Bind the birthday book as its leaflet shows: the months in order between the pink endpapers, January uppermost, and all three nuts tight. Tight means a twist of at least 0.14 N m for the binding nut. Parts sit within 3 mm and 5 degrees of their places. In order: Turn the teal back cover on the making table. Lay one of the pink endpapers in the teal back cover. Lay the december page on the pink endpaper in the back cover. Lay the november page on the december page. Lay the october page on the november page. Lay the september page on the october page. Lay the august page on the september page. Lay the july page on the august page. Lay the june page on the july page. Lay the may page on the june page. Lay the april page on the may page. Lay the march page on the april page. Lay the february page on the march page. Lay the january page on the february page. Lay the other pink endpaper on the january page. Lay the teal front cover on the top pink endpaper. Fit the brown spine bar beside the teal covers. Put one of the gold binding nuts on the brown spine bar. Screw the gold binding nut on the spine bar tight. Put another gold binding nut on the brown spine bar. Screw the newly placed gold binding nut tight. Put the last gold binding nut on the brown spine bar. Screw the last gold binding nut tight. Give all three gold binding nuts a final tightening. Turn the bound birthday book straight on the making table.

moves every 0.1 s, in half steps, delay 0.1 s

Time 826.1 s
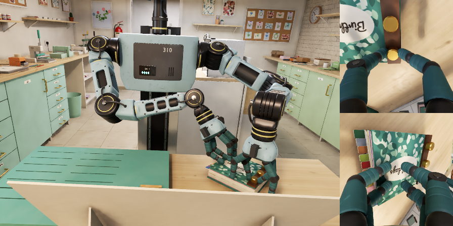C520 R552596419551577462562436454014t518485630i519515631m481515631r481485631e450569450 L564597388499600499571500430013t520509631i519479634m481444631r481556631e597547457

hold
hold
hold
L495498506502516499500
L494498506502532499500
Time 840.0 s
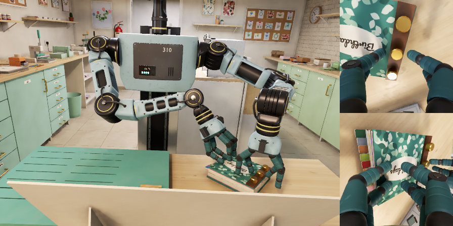C520 R552596419552577462562436454014t519485631i519515631m481515631r481485631e449569450 L571597396500600499586500449031t518523630i519476633m481444631r481556631e603546465

Li500500499
Li500500499
hold
Rt500485503r500483504
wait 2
L503500497500488500500
L506500494500474500500
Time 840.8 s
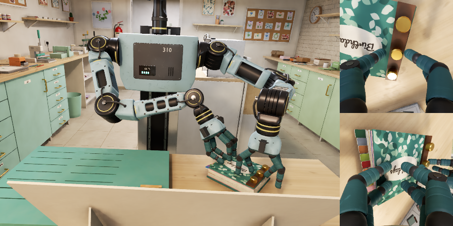C520 R552596419551577462562436454014t519485631i519515631m481515631r481485631e449569450 L571597396500600499586500449028t519520631i519476631m481444631r481556631e603546465

L506500494500466500500
L505502494500468500500
L503502497500478500500
L502500499500488500500
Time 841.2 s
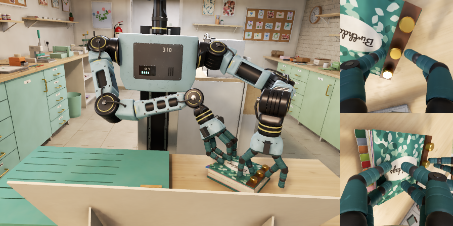C520 R552596419551577462562436454014t519485631i519515631m481515631r481485631e450569450 L572597396500600499593500464028t519520631i519476631m481444631r481556631e603546465

hold
hold
hold
Lt500493500i500508500
Lt500490500i500506501
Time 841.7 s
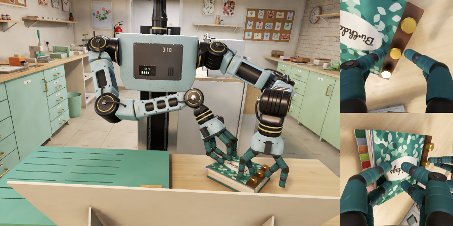C520 R552596419551577462562436454014t519485631i519515631m481515631r481485631e450569450 L572597396500600499595500468027t519520631i519476631m481444631r481556631e603546465

Lt500491500i500506501
Lt500492499i500507500
Lt500489498i500507500
Lt500486497i500507500
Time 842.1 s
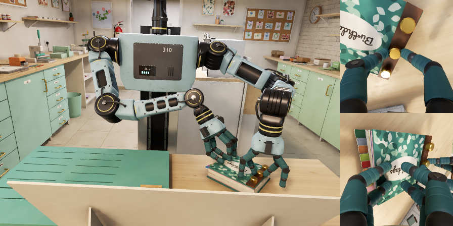C520 R552596419551577462562436454014t519485631i519515631m481515631r481485631e450569450 L572597395500600499595500467015t519513632i519482633m481444631r481556631e603546465

Lt500484496i500507500
Rr500484504 Lt500482493i500509499
Lt500482490
Lt500485491
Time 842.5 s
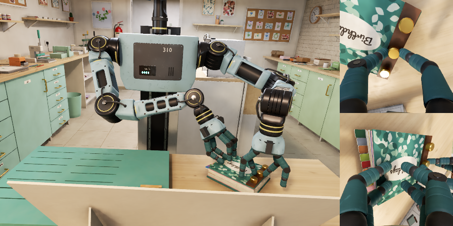C520 R552596419551577462562436454014t519485631i519515631m481515631r481485631e449569450 L572597395500600499595499467014t519510633i519481634m481444631r481556631e603546465

hold
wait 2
L494502502500512500500
L492502500500524500500
L490502503500534500500
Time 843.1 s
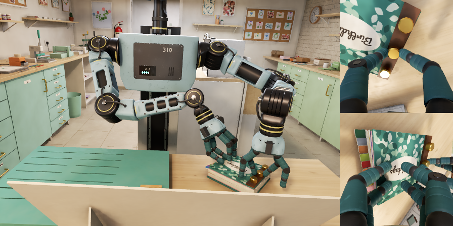C520 R552596419551577462562436454014t519485631i519515631m481515631r481485631e449569450 L572597395500600499593500464014t519510632i519481635m481444631r481556631e603546465

L490502503500536500500
L490502503500528500500
hold
L494502502
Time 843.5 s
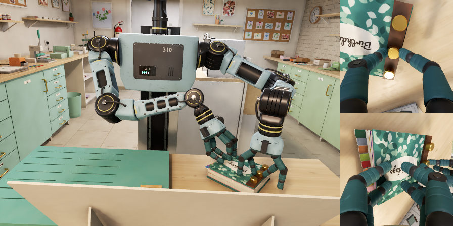C520 R552596419551577462562436454014t519485631i519515631m481515631r481485631e449569450 L571597395500600499586500448014t519510631i519480635m481444631r481556631e603546465

hold
hold
L495502504500512500500
L493502504500526500500
L491502505500536500500
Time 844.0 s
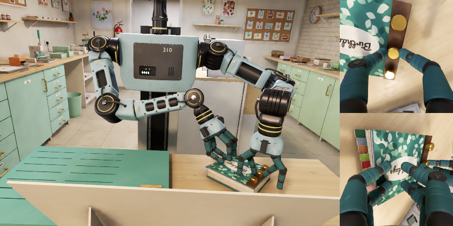C520 R552596419551577462562436454014t519485631i519515631m481515631r481485631e449569450 L571597395500600499584500446014t519510631i519480635m481444631r481556631e603546465

L491502505500536500500
L491502505500526500500
Rt499485503
hold
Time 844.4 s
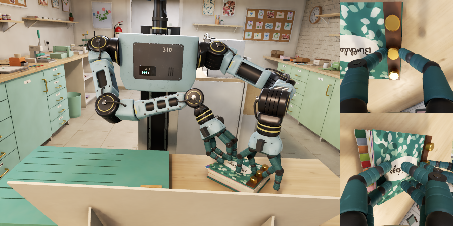C520 R552596419551577462562436454014t519485631i519515631m481515631r481485631e449569450 L571597396499600499573500431014t519510631i519479635m481444631r481556631e603545465

Rt499485503 L494502502500502500500
Rt499485504
hold
L494502502500508500500
Rr500484504 L493502504500520500500
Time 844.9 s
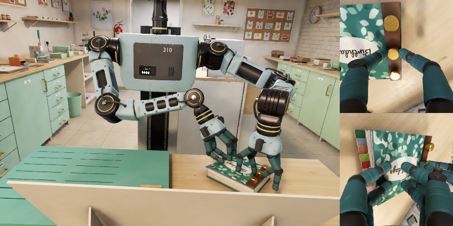C520 R552596419551577462562436454014t518485631i519515631m481515631r481485631e449569450 L571597396500600499571500430014t519510631i519479635m481444631r481556631e603545465

L491502505500530500500
L489502505500536500500
Rt500486503 L491502505500532500500t499500500
Rr500485504 Lt498499500
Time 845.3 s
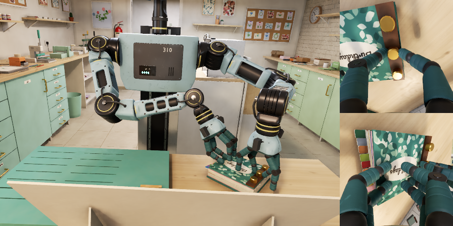C520 R552596419551577462562436454014t518485631i519515631m481515631r481485631e449569450 L570597396500600499561500421014t519510631i519480635m481444631r481556631e603545465

L497502503500510500500
Lt498495498
L500502500t499491496
Lt500489495
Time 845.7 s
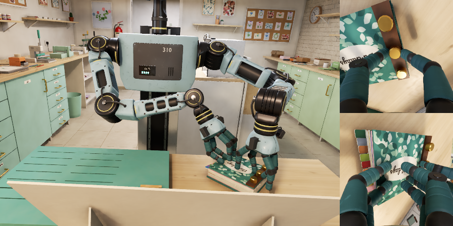C520 R552596419551577462562436454014t518485631i519515631m481515631r481485631e450569450 L569597397500600499553500415015t518513632i519482635m481444631r481556631e604545465

Lt500503498i500494500
Lt500510498i500491500
Lt500509498i500491500
Lt500513499i500493499
Lt501506501i500500498
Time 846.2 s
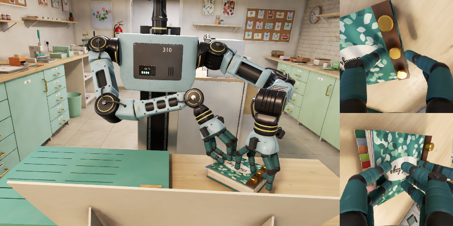C520 R552596419551577462562436454014t518485631i519515631m481515631r481485631e450569450 L569597397500600499553500415031t517521630i519474635m481444631r481556631e604545465

Lt501501501
Lt501497501i500503498
Li500502498
hold
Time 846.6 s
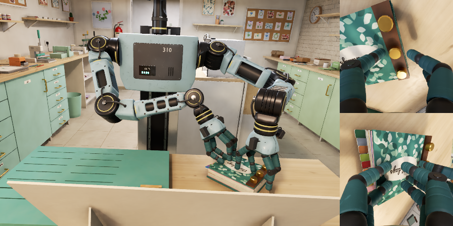C520 R552596419551577462562436454014t518485631i519515631m481515631r481485631e450569450 L569597397500600499553500415031t518523631i519476632m481444631r481556631e604545465

hold
L503498501
Rr500484503 L503498503500498500500
L507496508500492500500
L510496512500486500500
L515496514500478500500
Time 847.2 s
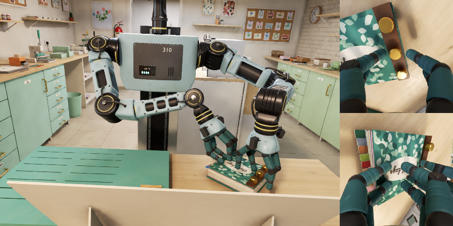C520 R552596419551577462562436454014t518485631i519515631m481515631r481485631e450569450 L570597397500600499554500416030t518523631i519476631m481444631r481556631e604545466

L515498516500470500500
Rt501486503 L520500517500460500500
L522500516500454500500
L524500516500448500500
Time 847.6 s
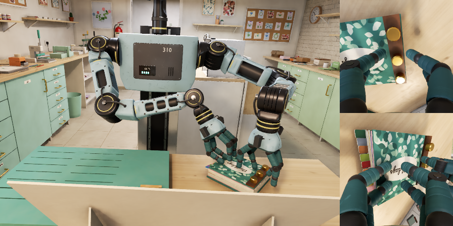C520 R552596419552577462562436454014t518485631i519515631m481515631r481485631e449569450 L572596400500600499567499426030t518523631i519476631m481444631r481556631e606544469

L523502514500444500500
L523502512500446500500
L521502512501450502500
L518502511503460501500
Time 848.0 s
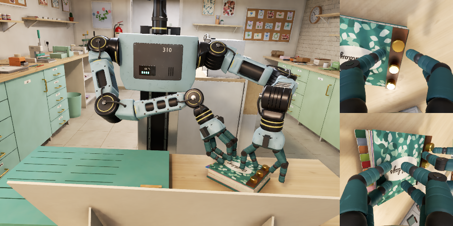C520 R552596419551577462562436454014t519485631i519515631m481515631r481485631e449569450 L576596403500600499586499449030t518523631i519476631m481444631r481556631e608542472

L513504508502472499500
L508504504500484500500
hold
L500500500500498500500
